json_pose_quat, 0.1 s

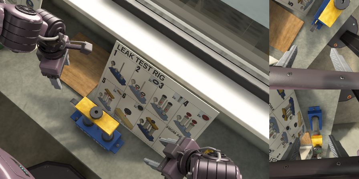R 399 -281 267, 1 59 -81, -100 2 0, 64. L 398 81 299, 0 -1 -100, -87 -49 1, 75. Base. Camera 196 -275 970, 40 21 -89, 61 -79 10
{"right": {"position": [0.399, -0.281, 0.267], "rotation": [0.221, -0.666, 0.678, 0.217], "gripper": 0.064}, "left": {"position": [0.398, 0.081, 0.299], "rotation": [0.004, 0.863, -0.504, 0.001], "gripper": 0.075}, "base": [0.000, 0.000, 0.000]}

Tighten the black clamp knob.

{"right": {"position": [0.398, -0.281, 0.267]}, "left": {"position": [0.401, 0.127, 0.307], "rotation": [0.001, 0.864, -0.504, -0.001]}}
